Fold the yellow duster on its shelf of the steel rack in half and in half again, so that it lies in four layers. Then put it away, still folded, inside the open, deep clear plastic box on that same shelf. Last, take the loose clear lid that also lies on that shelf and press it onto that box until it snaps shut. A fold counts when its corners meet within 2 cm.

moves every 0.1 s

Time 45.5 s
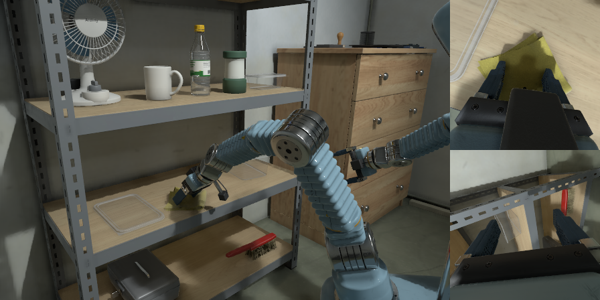C517 R602609537443547567531588464094e656540431 L463623502445574538557500582068e538548420

L506501485500472499500
L506500484500474500500
L507500483500477500500
L508500482500481500500
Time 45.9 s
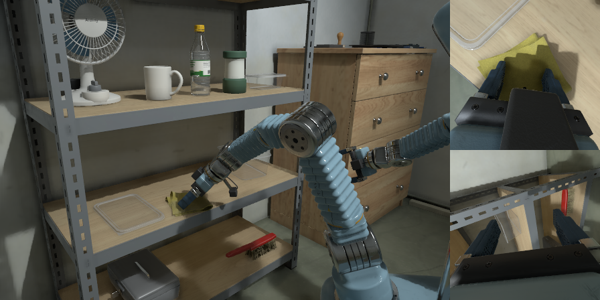C517 R602609537443547567531588464094e656540431 L466623496435574518526500596068e543544425

L508500481500485500500
L509500481500488499500
L508498482500490499500
L506489488500494499500
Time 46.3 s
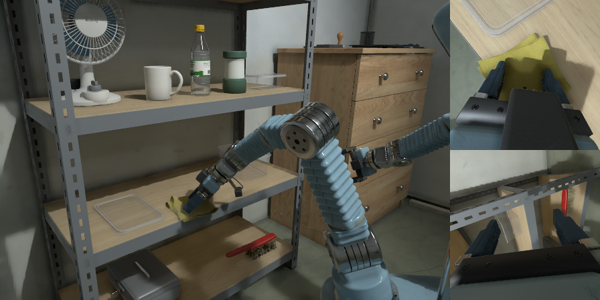C517 R602609537443547567531588464094e656540431 L469623489433574507511500599068e544544423

L503478494502499499490
L502476497506506497490
L503482496509512496490e496512456
L504489495512517495500
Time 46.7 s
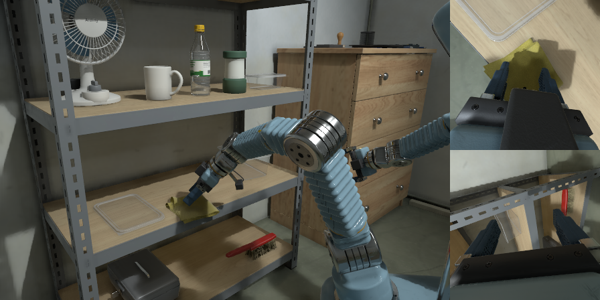C517 R602609537443547567531588464094e656540431 L470615487438575521521490597056e544547410

L505492495514519495500
L505493493516521494500
L506494492517522493500
L506495492517521493500
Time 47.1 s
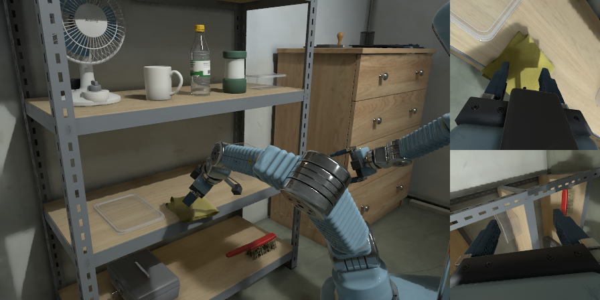C517 R602609537443547567531588464094e656540431 L472613485455572553546467583056e539561387

L507496493517519493500e474568452
L507497492517516492500e476571460
L508499492517513491500
L508499492517509490500
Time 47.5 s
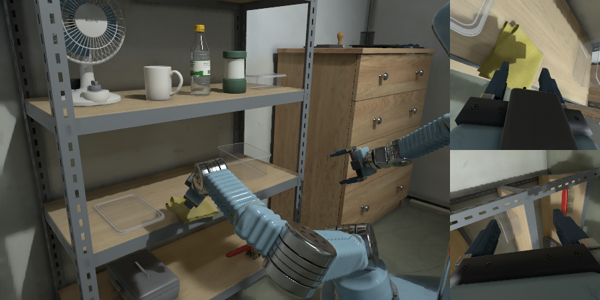C517 R602609537443547567531588464094e656540431 L475613481477560577556444561056e530588370

L508500491516505488500
L507501491515500487500
L507503491514496485500e509525485
L508505491514492483500e518508485
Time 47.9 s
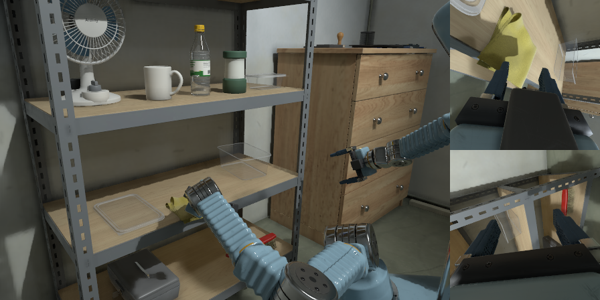C517 R602609537443547567531588464094e656540431 L478614478486546588542422547056e531604363

L507506491513488482500e524495486
L506507491512485481500e526492487
L506507491511485481500e523495489
L504504494507490488500e514498493
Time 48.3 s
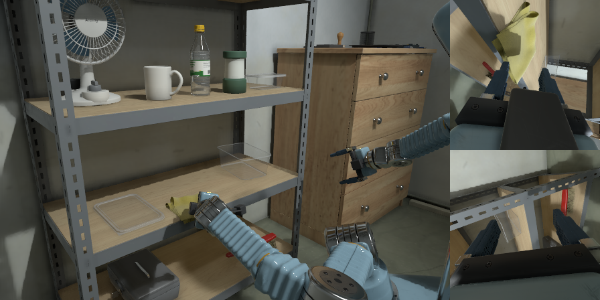C517 R602609536443547567531588464094e656540431 L480617474478535591511408538056e541602358

L502501498503496495500e505500497
hold
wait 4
L501499500
L501499501
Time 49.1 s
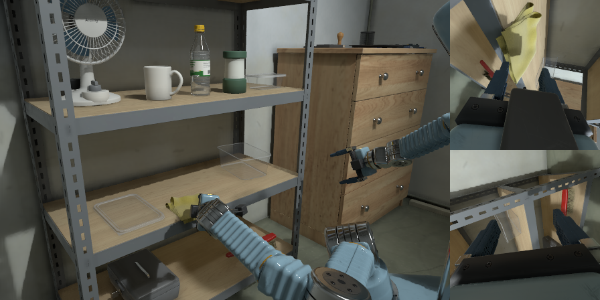C517 R602609536443547567531588464094e656540431 L480618474478535591509408538056e542602357

hold
hold
hold
L502503495505494492500
L503506491509488485500
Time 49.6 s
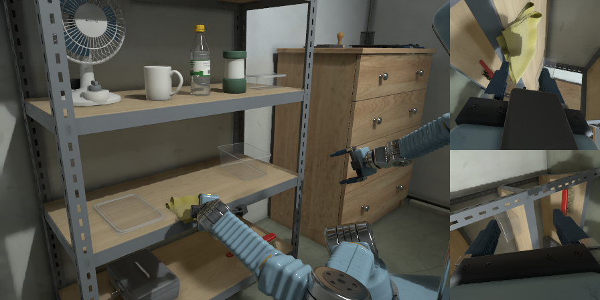C517 R602609536443547567531588464094e656540431 L480618474477534591504407536056e543601357

L503504492507490488500
L501501497503496495500
hold
hold
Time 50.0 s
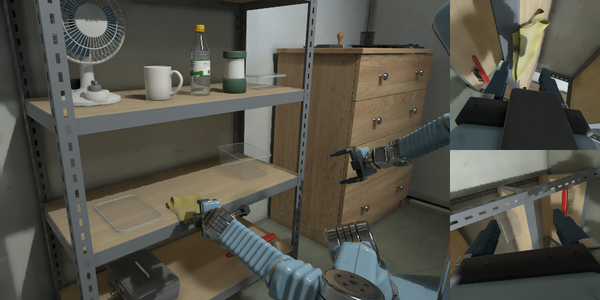C517 R602609536443547567531588464094e656540431 L481620472472531591491405529056e546601355

L501498500
L500501503501495501500
L500507507503486502500
L499511510504481502500
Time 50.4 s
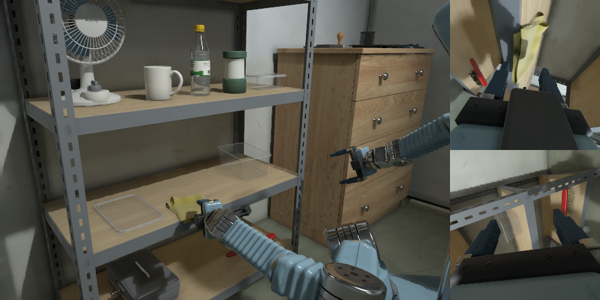C517 R602609536443547567531588464094e656540431 L481622474464529589490404527056e548595357

L497510510504483502500
L494508512503488502500
L492504514501494501500
L493497513
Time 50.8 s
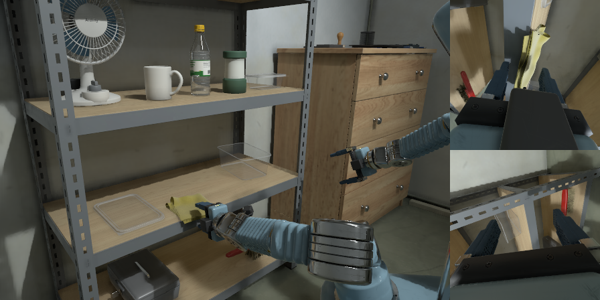C517 R602609536443547567531588464094e656540431 L478625479448524582487403521056e544579366

L497489506
L500484501500500500484
L501482498
L501485499500500500474
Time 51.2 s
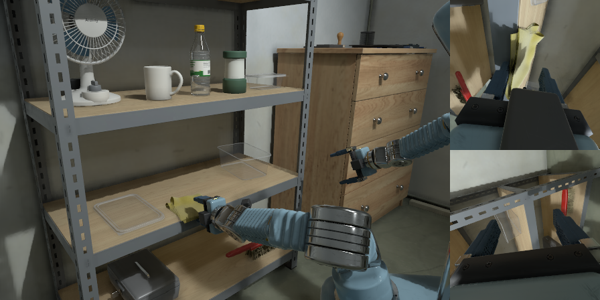C517 R602609537443547567531588464094e656540431 L478621480448525582487403521056e545576368

hold
L500499501500500500466
L499503503
L499504503500500501460
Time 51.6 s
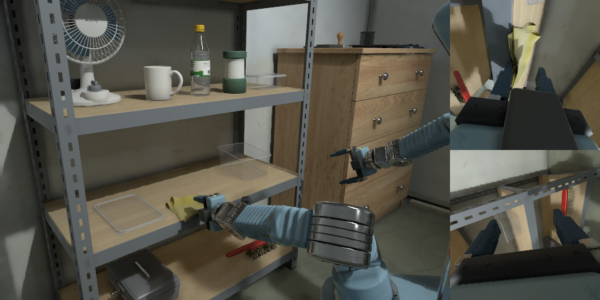C517 R602609536443547567531588464094e656540431 L477620480448525582487403521036e545575368

L499503501500500500464
L500502500
L501501499
hold
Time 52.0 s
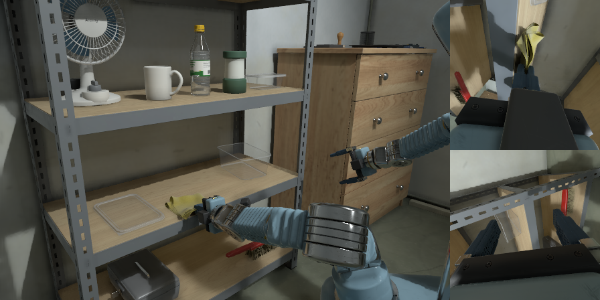C517 R602609537443547567531588464094e656540431 L477621481448525582487403521004e544576369

hold
hold
hold
hold
L498483505501500501500
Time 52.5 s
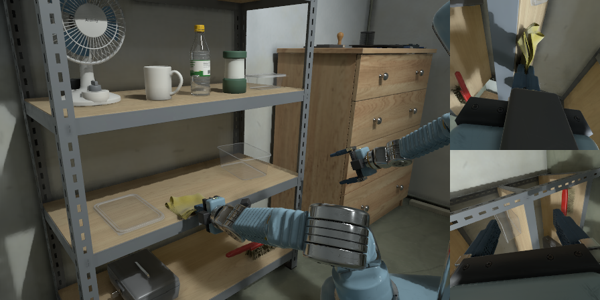C517 R602609536443547567531588464094e656540431 L477621481448525582487403521004e544576369

L496467511502500502500
L496458514503499502500
L498458516503498502500
L500456521503497502500
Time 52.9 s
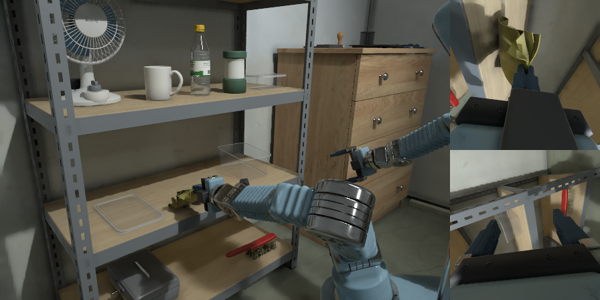C517 R602609536443547567531588464094e656540431 L476605487446521582489402518004e547568373

L504456525503495503500
L508455531504493503500
L512456536505492504500
L515459539505492504500
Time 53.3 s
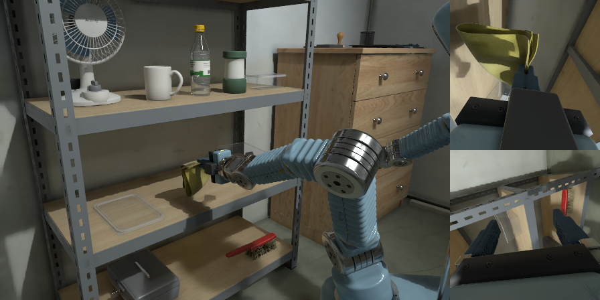C517 R602609537443547567531588464094e656540431 L479588500438514577491401512004e554552390

L518462540504493503500
L523469543503497502500
L527475545503500502500
L531480547502503502500
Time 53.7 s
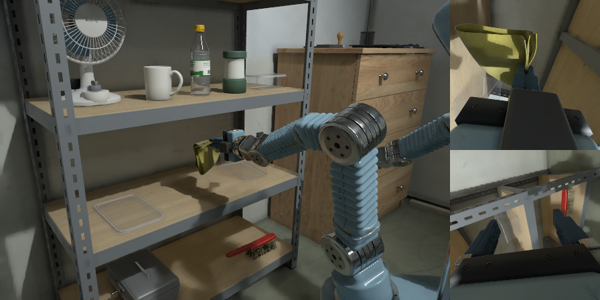C517 R602609537443547567531588464094e656540431 L488576518434510575494400507004e561542406

L531484544502505502500
L522489528
L509494510
hold
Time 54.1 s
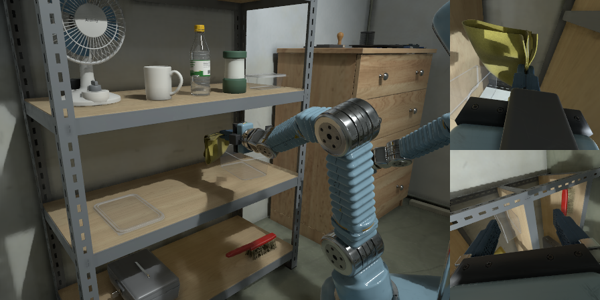C517 R602609537443547567531588464094e656540431 L495573528437508577495400506004e560540413

hold
hold
hold
hold
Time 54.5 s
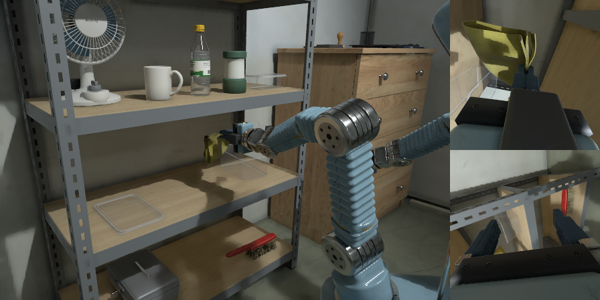C517 R602609537443547567531588464094e656540431 L495573528437508578495400506004e560540413

L500498498
hold
hold
hold
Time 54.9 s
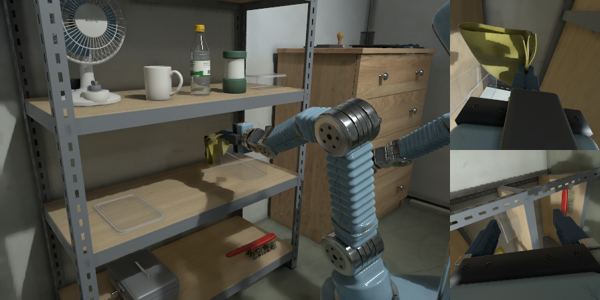C517 R602609537443547567531588464094e656540431 L495573528437508578495400506004e560540413

hold
hold
hold
hold
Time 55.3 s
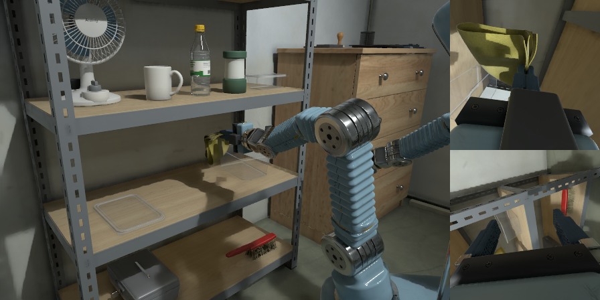C517 R602609537443547567531588464094e656540431 L495573528437508578495400506004e560540413

L503497501
L514497514500503500500
L527497528500505500500
L533497535500506500500
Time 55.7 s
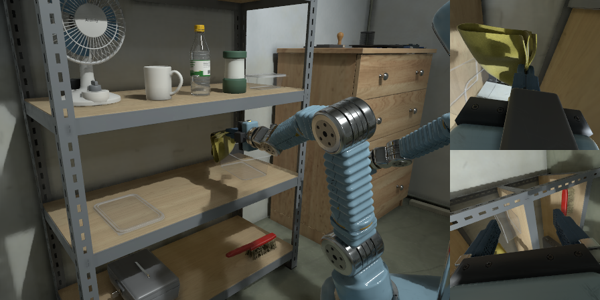C517 R602609537443547567531588464094e656540431 L502573536441508580495400507004e559540416

L534497536500507500500
L533497534500506500500
L532498531500505500500
L530499528500504500500
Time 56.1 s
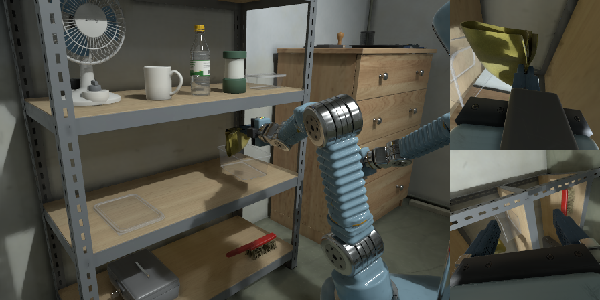C517 R602609537443547567531588464094e656540431 L515573549447509584495400508004e556540424

L528499526499503500500
L527499525499503499500
L524499522
L516499514500502500500
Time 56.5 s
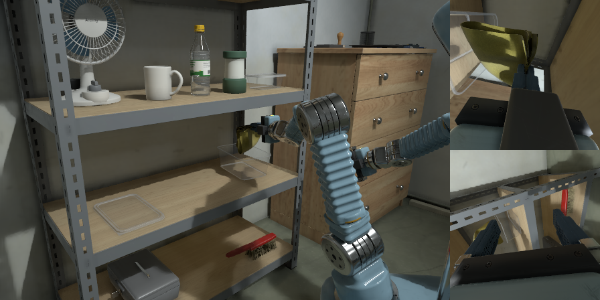C517 R602609537443547567531588464094e656540431 L525574559450511586494401509004e553540433

L507498505
L502498500
hold
hold
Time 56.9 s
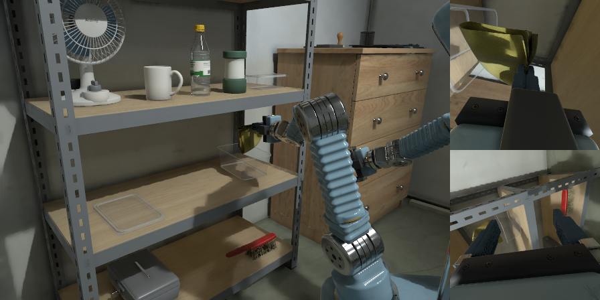C517 R602609537443547567531588464094e656540431 L526574560451511586495401509004e553540434

hold
hold
hold
hold
hold
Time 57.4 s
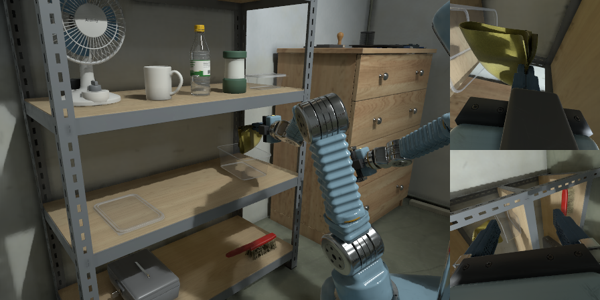C517 R602609537443547567531588464094e656540431 L526574560451511586495401509004e553540434

L499513501493500496500
L498530502487499492500
L498538503483499490500
L498538503481499489500
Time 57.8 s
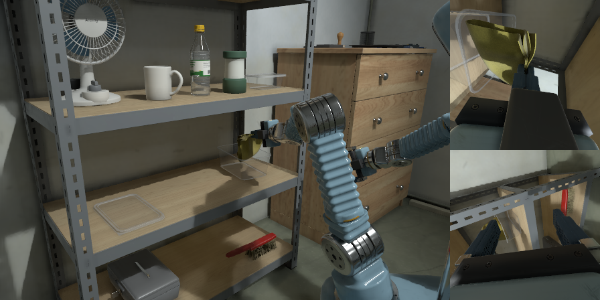C517 R602609537443547567531588464094e656540431 L525584561451528583486404524004e552541437

L498537503481500489500
L498536504482500489500
L495529509485500491500
L492520515490501494500
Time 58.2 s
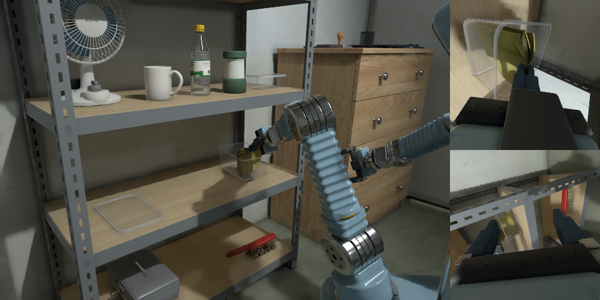C517 R602609537443547567531588464094e656540431 L524599563457554573473416546004e549543444

L488512521493501496500
L486506524494500497500
L485504525494500497500
L486505523494500497500e486516528
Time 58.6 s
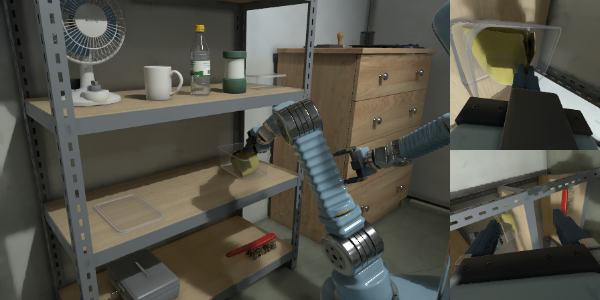C517 R602609537443547567531588464094e656540431 L518603573461563567468422554004e544547456

L488510519493500495500
L490516515490500494500
L493520512488500493500
L495522509486500492500
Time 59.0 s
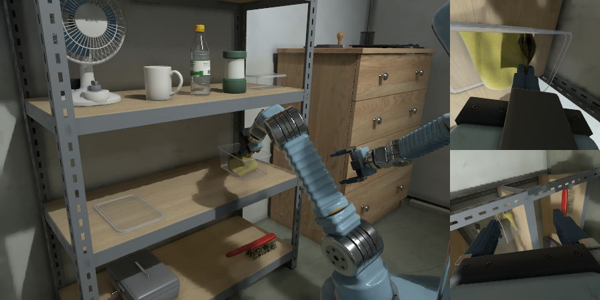C517 R602609537443547567531588464094e656540431 L514610580466575558462433564004e539555467

L497523506484500491500
L499522503484500491500
L500513501490500494500
L501503500496500497500
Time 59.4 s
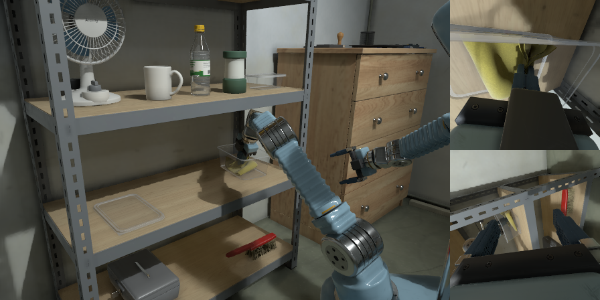C517 R602609537443547567531588464094e656540431 L513619582476588541456452576004e535564478

hold
hold
hold
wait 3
L501499500499504500500
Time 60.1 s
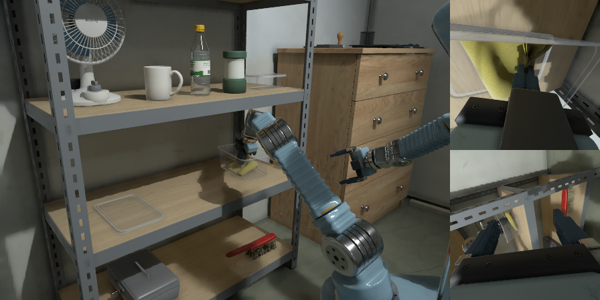C517 R602609537443547567531588464094e656540431 L513619582477588541456453576004e535564478

L502499502499508500500
L502499503499509500500
L501499502499509500538
L501498501
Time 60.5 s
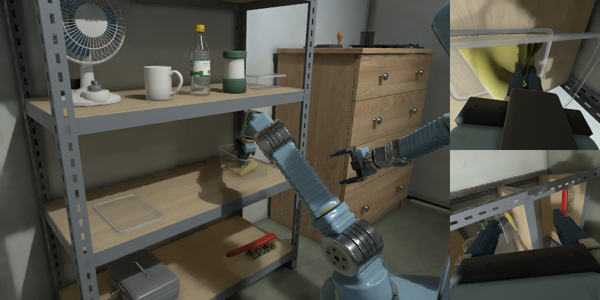C517 R602609537443547567531588464094e656540431 L514619583482589542466454582019e534566479

L500496501
L500495501500501500500
L499496501500500500500
L493497506501498500500
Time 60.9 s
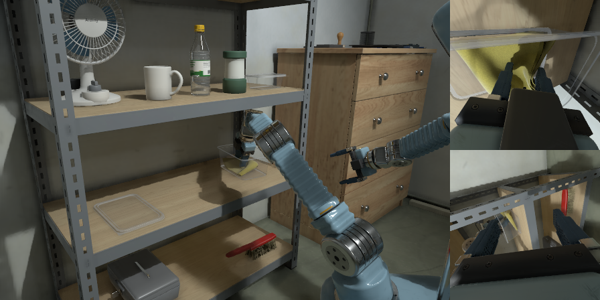C517 R602609537443547567531588464094e656540431 L513619584482589542466455582042e534566480

L488498512503496501500
L484500515504496502500
L485497513505495503500
L492485506512494507500
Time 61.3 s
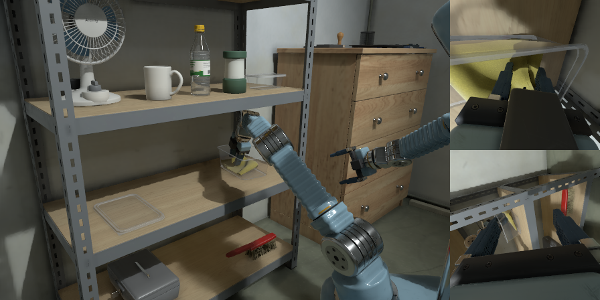C517 R602609537443548567531588464094e656540431 L507618590477586546462449577042e534570484

L501470497520493511500
L509461488523494513500
L515461483522497512534
L519461478519500510500
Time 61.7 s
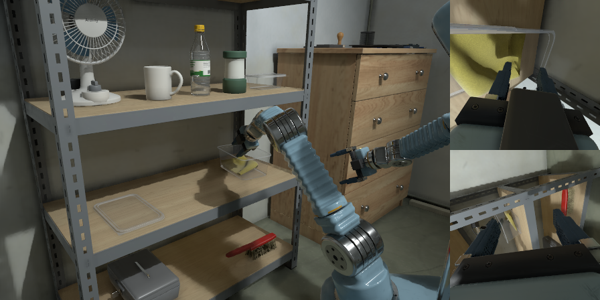C517 R602609537443547567531588464094e656540431 L511604585460562567469422554055e539555469

L521462472517500509500
L523464465514500508500
L523467463511500506500
L515478474507500504500
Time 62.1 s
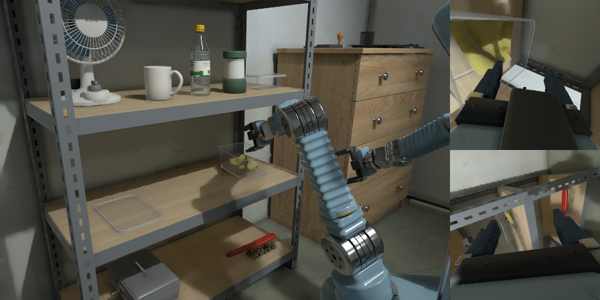C517 R602609537443547567531588464094e656540431 L520591571455545578478411539076e547544450

L506490490
hold
hold
hold
hold
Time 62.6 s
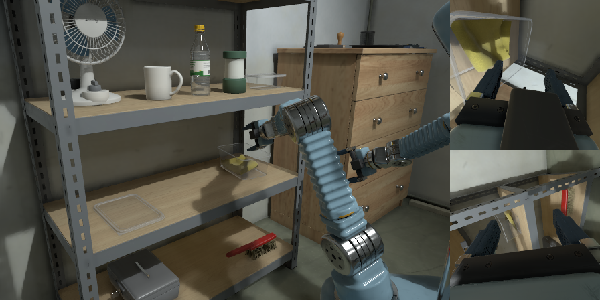C517 R602609537443547567531588464094e656540431 L520590570455544578478410538076e548543447

hold
hold
Le495502500
hold
hold
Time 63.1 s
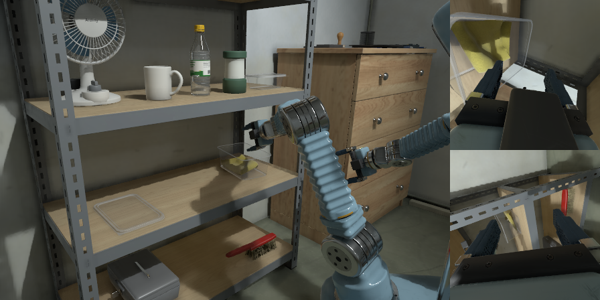C517 R602609537443547567531588464094e656540431 L520590570455544578478410538076e547544447

Le494503500
hold
Le492504500
hold
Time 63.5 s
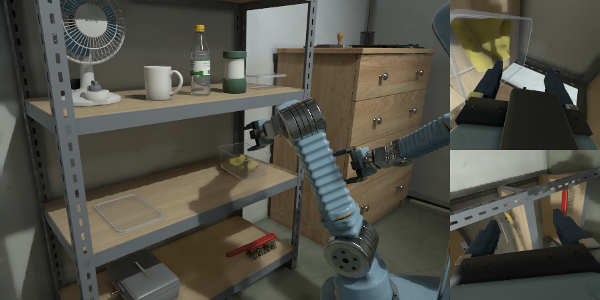C517 R602609537443547567531588464094e656540431 L520590570455544578478410538076e545545447

Le489505500
L502498500500500500500e485507500
Le481509500
Le478512501
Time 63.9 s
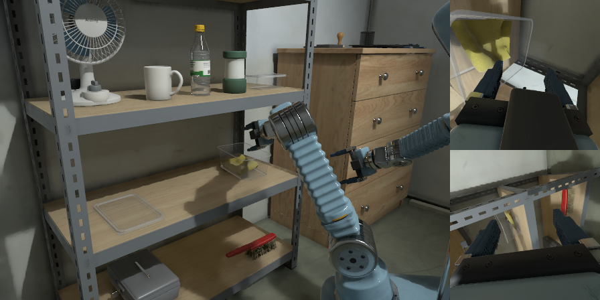C517 R602609537443547567531588464094e656540431 L520590570455544577478410538076e540547447

hold
Le491505500
hold
L500498499
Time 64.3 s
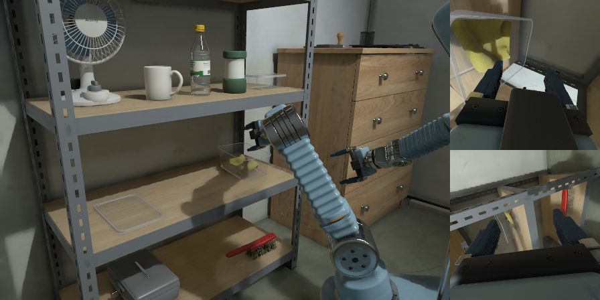C517 R602609537443547567531588464094e656540431 L520590570455544578478410538076e535550447

hold
hold
L491507511496500498518
L483518523492500495500
L480528527488500492500
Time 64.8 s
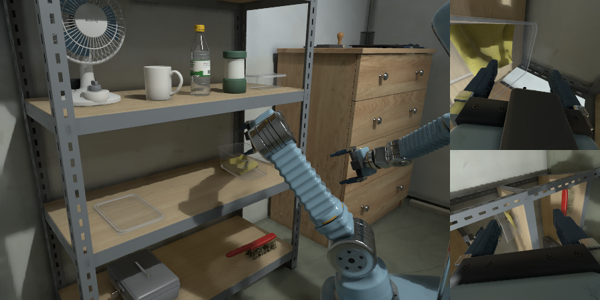C517 R601609537443548567531588464094e656540431 L515595577457552574474414545094e528556453

L484528521486499491500
L488530511481499489500
L494530501477499486500
L500526491475499485500e495527532
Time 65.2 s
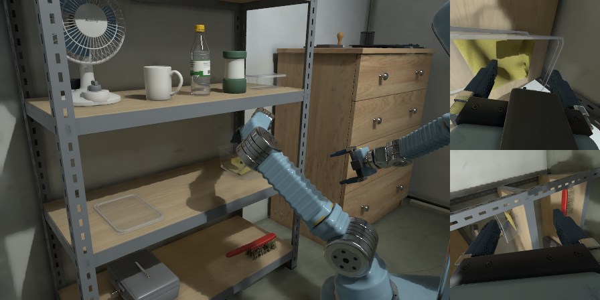C517 R602609537443547567531588464094e656540431 L511608580467577555460436566094e522568467

L505520483475499485500
L508515479475499484500
L509509479477499485500
L507505486484499491500
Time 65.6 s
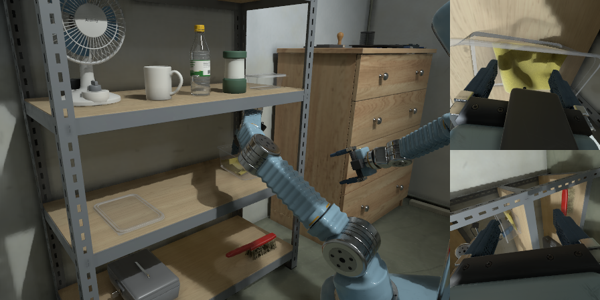C517 R602609537443547567531588464094e656540431 L514615572486596525449471581094e523576479

hold
L501498498
L499497499500500500500
L500497499
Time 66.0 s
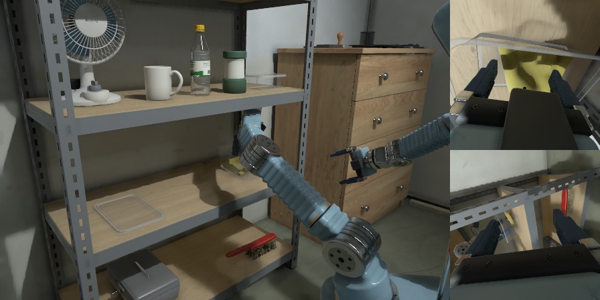C517 R602609537443547567531588464094e656540431 L514615572487597522449474582094e524577481

hold
L500502499499499500500
L498510498498497499500
L497516498498497498500
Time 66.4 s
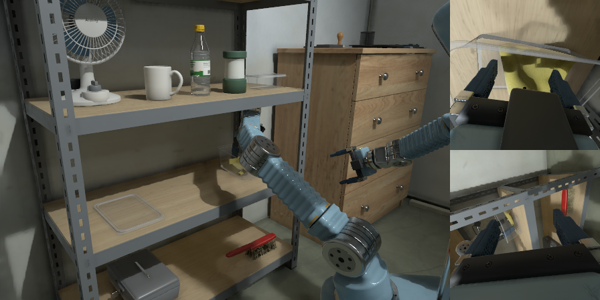C517 R602609537443547567531588464094e656540431 L514618571487597520447476581094e524578482

L498517499
L498512501
L498505504
L496499506
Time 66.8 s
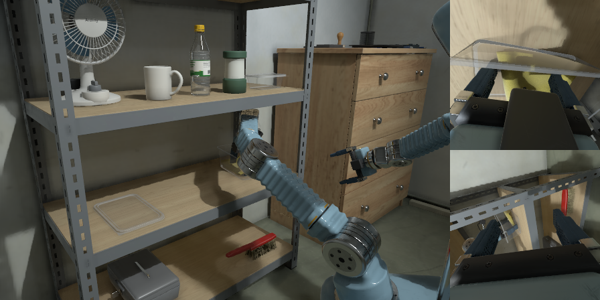C517 R602609537443547567531588464094e656540431 L513622572488597519446477581094e523581482

L496498507
L495499507
L495499507
L494498507500500501500
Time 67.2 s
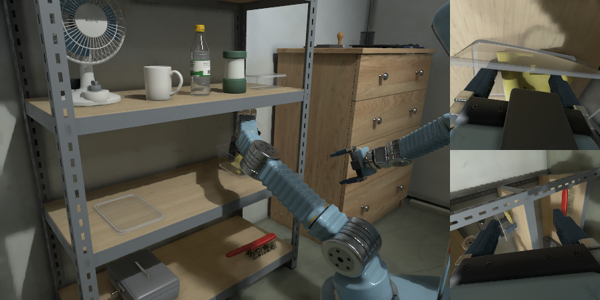C517 R602609537443547567531588464094e656540431 L511622575488597519446478581094e525583486

L495498507
L496498505
L498498503
hold
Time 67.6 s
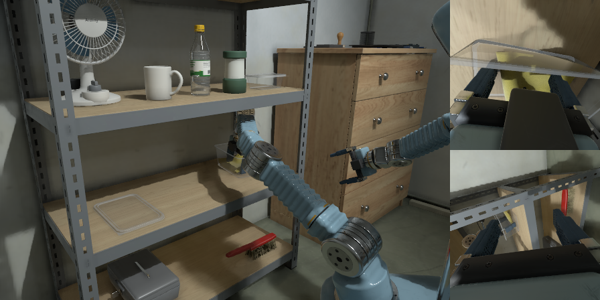C517 R602609537443547567531588464094e656540431 L509622577488597519446478581094e527584489

hold
hold
L503498495
L506498492
L507498490
